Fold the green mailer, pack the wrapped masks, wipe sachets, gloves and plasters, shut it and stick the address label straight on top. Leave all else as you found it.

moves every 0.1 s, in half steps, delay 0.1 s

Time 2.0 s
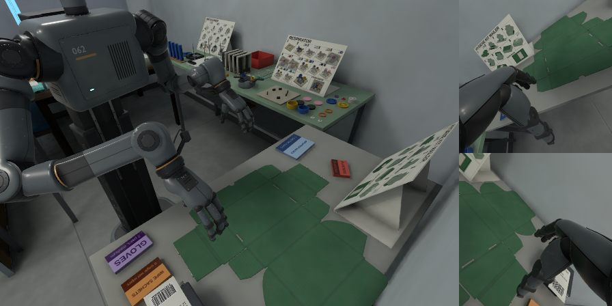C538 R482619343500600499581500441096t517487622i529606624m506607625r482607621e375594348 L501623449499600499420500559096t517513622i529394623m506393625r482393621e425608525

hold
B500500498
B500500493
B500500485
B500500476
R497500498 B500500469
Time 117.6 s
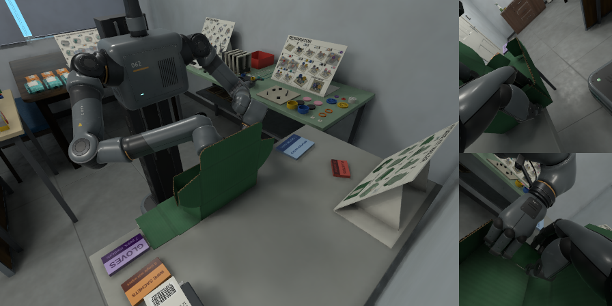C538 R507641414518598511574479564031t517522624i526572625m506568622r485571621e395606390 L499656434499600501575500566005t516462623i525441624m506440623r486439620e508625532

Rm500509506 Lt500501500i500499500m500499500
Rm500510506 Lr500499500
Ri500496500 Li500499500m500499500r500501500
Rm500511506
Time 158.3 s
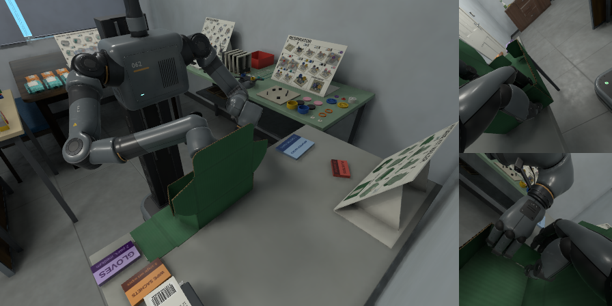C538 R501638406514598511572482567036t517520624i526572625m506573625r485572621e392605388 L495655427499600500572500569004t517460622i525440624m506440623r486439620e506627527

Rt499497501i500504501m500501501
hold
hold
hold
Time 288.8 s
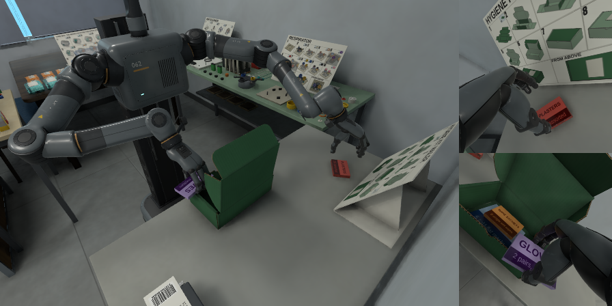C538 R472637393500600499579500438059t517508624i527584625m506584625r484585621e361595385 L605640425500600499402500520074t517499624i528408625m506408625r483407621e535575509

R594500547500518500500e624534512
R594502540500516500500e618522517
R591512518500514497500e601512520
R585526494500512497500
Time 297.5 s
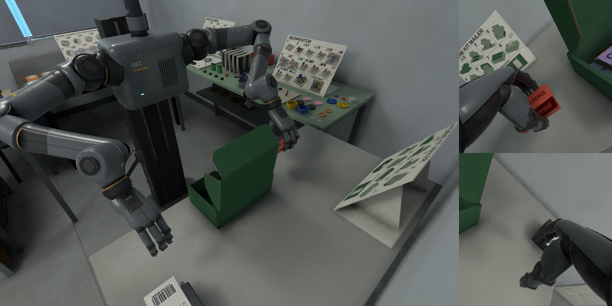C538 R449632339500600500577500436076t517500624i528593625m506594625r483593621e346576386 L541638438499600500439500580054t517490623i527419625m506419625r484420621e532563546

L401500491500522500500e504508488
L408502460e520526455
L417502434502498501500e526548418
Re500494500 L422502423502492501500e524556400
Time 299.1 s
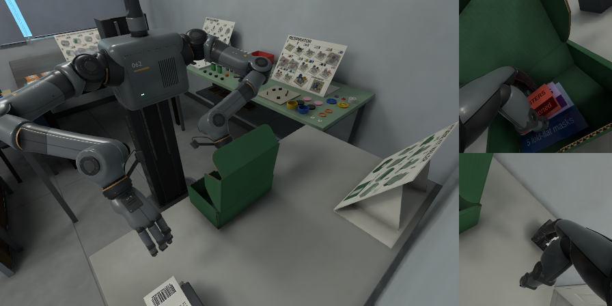C538 R449631339500600499577500436076t517500624i528593625m506594625r483593621e346576386 L500649396499600500433500574054t517490623i527419625m506419625r484420621e528587494

hold
L502502501
hold
Lt501487499i500507499m500504499
Lt500496500i500502500m500501500r500501500
Lt500501500i500499500m500499500r500499500
Lt500501500i500498500m500498500r500498500
Lt500501500i500498500m500498500r500497500
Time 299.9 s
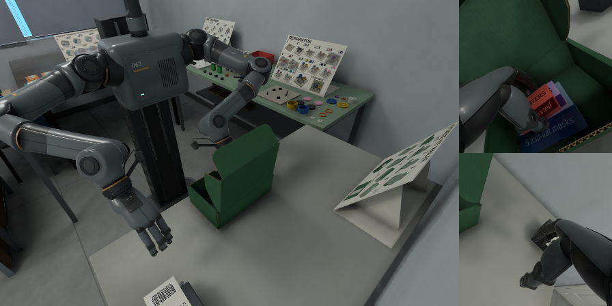C538 R449632339500600499577500436076t517500624i528593625m506594625r483593621e346576385 L500650396500600500433500574057t517492623i527418625m506419624r484419621e528588494

Lt500501500i500498500m500497500r500497500
Lt500505500i501495500m500493500r499493500
Lt500506500i501493500m500489500r499492500
Lt500504500m500489500
Lt500501500m500496500
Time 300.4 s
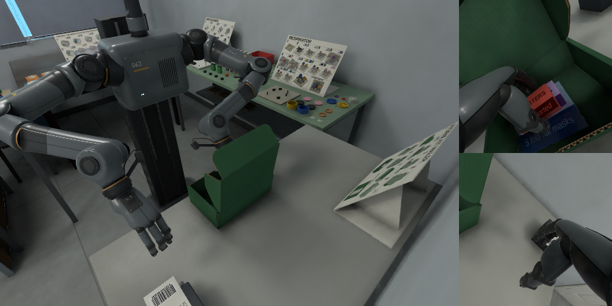C538 R449632339500600499577500436076t517500624i528593625m506594625r483593621e346576385 L500650396499600500433500574068t517497624i527412625m506412624r484412621e528588494

Lm500501500
hold
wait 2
L499492502
L490460507
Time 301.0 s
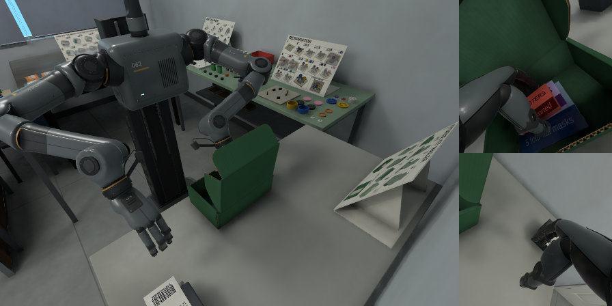C538 R449632339500600499577500436076t517500624i528593625m506594625r483593621e346576385 L500650396499600500433500574072t517498623i528410625m506409624r483409621e528588494

L483430520
L481440551500504500500e522468538
L488470580500510500500e527474566
L510490593502516501500e527476590
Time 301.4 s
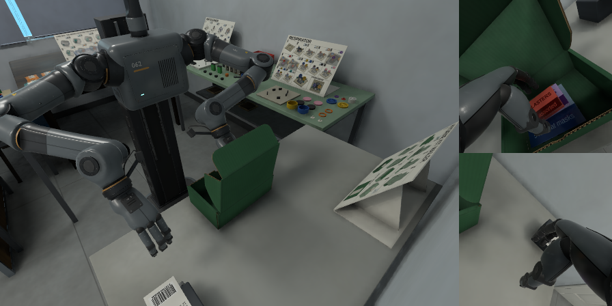C538 R449632339500600500577500436076t517500624i528593625m506594625r483593621e346575386 L498640399499600499433500575072t517498623i528410625m506409624r483409621e530583498

L534498590502520501500e523472607
L549500586502522501500e516462619
L556502584502522501500e504456618
L563500577500516500500e495450611
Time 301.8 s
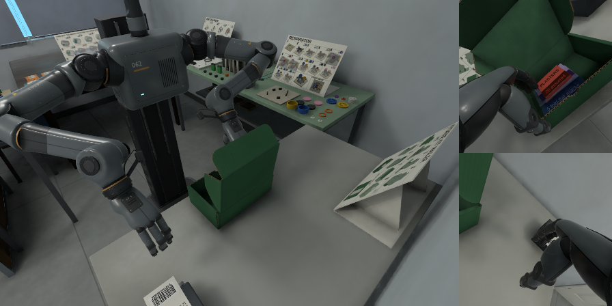C538 R449632339500600499577500436076t517500624i528593625m506594625r483593621e346575386 L503638420499600499445500583072t517498623i528410625m506409624r483409621e535577520

L571500570500510500500e487446598
L575502568502508501500
L577496562
L576472534500496500500
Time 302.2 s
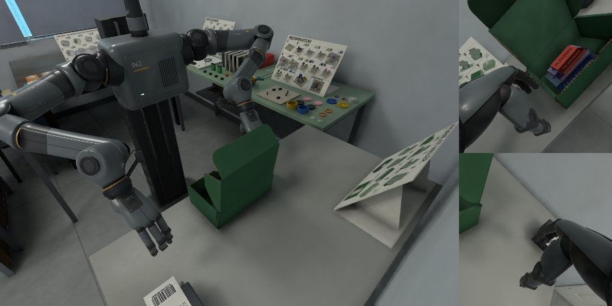C538 R449632339500600500577500436076t517500624i528593625m506594625r483593621e346575386 L518638436499600500453500588072t517498623i528410625m506409624r483409621e533566542

L574448506500488500500
L574436489501484498500
L568436484501484498500
L543460488
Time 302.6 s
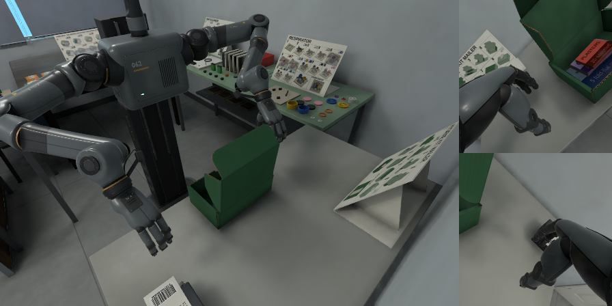C538 R449631339500600499577500436076t517500624i528593625m506594625r483593621e346575385 L534629439499600499448500585072t517498623i528410625m506409624r483409621e530557549

L514486498
L500498500
hold
R503502500500498500500t500503500i500498500m500498500r500498500 L503494495500498500500t500497500i500504500m500503500r500502500
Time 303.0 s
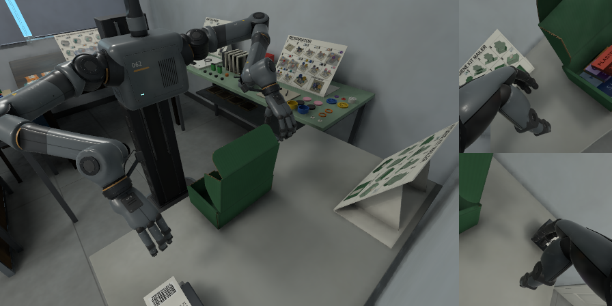C538 R449632339500600499577500436076t517500624i528593625m506594625r483593621e346575386 L540624437499600500444500583072t517498623i528410625m506409624r483409621e530556548

R512506496500484500500t500504500i500496500m500496500r500496500 L520462475500496500500t500494500i499506500m500505500r500504500
R522512493500470500500t500502500i500499500m500500499 L537428455500494500500m500505500r500505500
R526516491500464500500t500508500i500497500m500498499 L542414444500494500500i500502500m500501500r500504500
R529516491500462500500t500502500i500500499m500499500 L538416439500494500500t500489500i500506500m500503500e515488444
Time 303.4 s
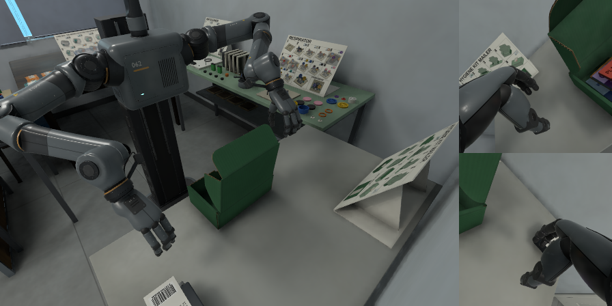C538 R451633339500600499584500445071t517503624i528590625m506591625r484590621e348576385 L544616433499600500442500582063t517493623i527415625m506413624r484413621e531555544

R527514492500460500500t500507500i500496500m500497500 L516422428500494500500t500498500i500502500m500501500e515488430
R527512492498460499500t500498500i500499500m500499500 L493430419t500501500i500499500m500502500
R529514491498462499500t500497500i500500501 L480434415500496500500
R529514491500462500500i500501500 L476434412
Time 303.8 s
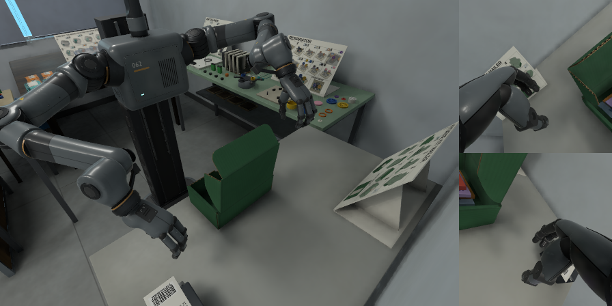C538 R457636337500600499595500468064t517508624i527588625m506589624r484590621e355579382 L548601420499600500439499579055t517488624i527418625m506415624r484415621e535553529

R527514492500462500500 L472440412498496499500
R529514494500462500500 L466448410500496497500
R528514495500462500500 L449474417500496497500e483486410
R526512499500462500500 L428498425498496499500
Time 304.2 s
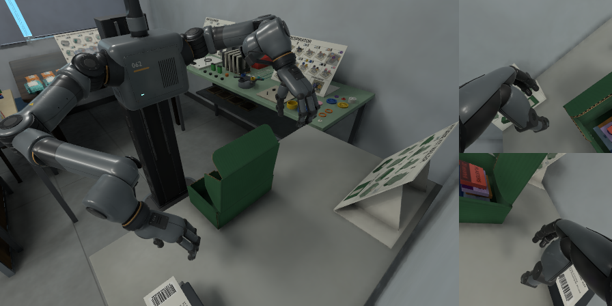C538 R463639335501600499600499496068t517505624i527589625m506589624r484590621e366583380 L542587400498600500437499578058t517491624i527416625m506415624r484415621e534552508

R521512508500462500500 L418510429500496500500
R518512516500462500500 L416512431500496500500
R516514519500462500500 L421512435498494499500
R516516519500462500500 L429516438
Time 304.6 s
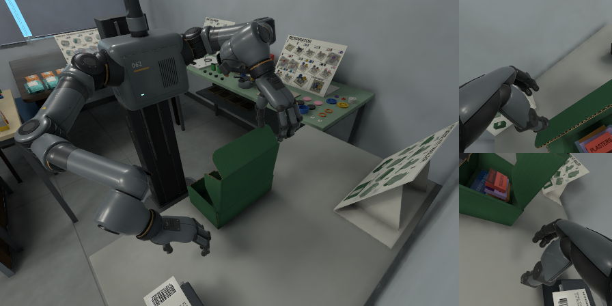C538 R468642335501600500597499525068t517505624i527589625m506589624r484590621e377586379 L527587384499600500435499576059t517491624i527416625m506415624r484415621e528551490

R516514519500462500500 L440526450e469504446
R514514518499464502500 L453534466
R511508513497478500500 L474522484
R505502506500492500500 L492508497
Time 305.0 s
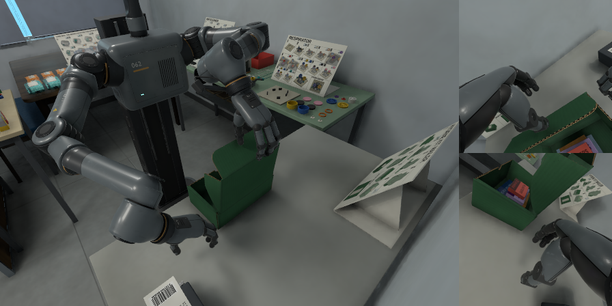C538 R472646339501600500584499554068t517505624i527589625m506589624r484590621e387587380 L511592371499600500433499574059t517491624i527416625m506415624r484415621e522552478

hold
hold
R498500499 L500500500
hold
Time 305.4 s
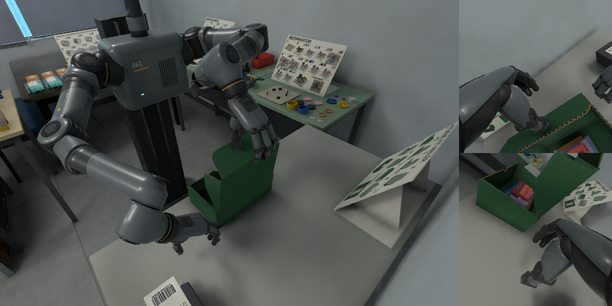C538 R473646340501600500582499557068t517505624i527589625m506589624r484590621e389587380 L510593371499600500433500574059t517491624i527416625m506415624r484415621e521553477

L494504508
L483510520
L472514532
L469516537498500499500
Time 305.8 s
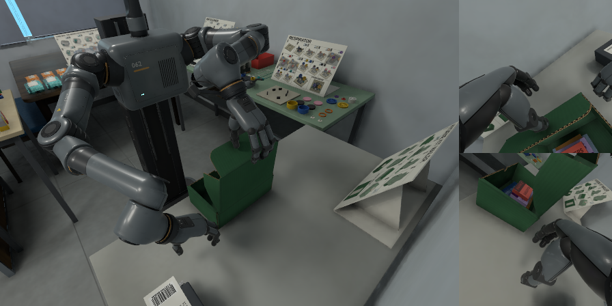C538 R472646340501600500582499557068t517505624i527589625m506589624r484590621e389587380 L509594372499600500433500574059t517491624i527416625m506415624r484415621e522554479

L465518539497500498500
L464520543496500495500t500501500
L463522545496500495500e512502521
L463520542495500497500t499502500e511500520
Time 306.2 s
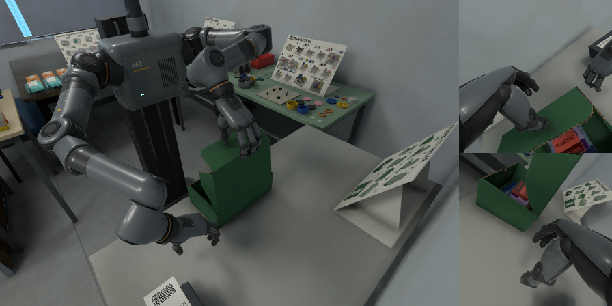C538 R472646340501600500582499557068t517505624i527589625m506589624r484590621e389587380 L502598381501600497433503574058t517490624i527416625m506415624r484415621e526555483

R516500516 L467516536495500497500
R546502542 L476516527495500494500
R569504561e525502506 L484516518495500494500
R576502569 L488516516495500494500
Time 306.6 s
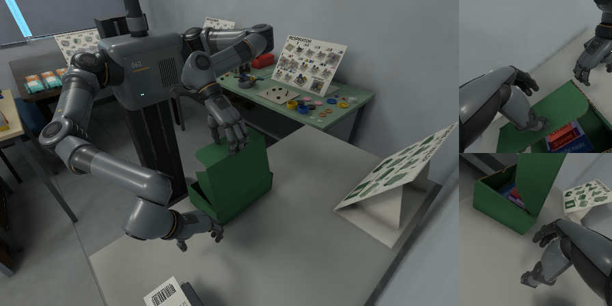C538 R475646342501600500582499557068t517505624i527589625m506589624r484590621e390588380 L495601388504600493433508574058t517490624i527416625m506415624r484415621e528556487

R574500569 L488516516495500494500t500503500
R572500568 L486516517493500495500
R563500564 L483516517492500494500
R547502558 L484518516493500493500t500501500
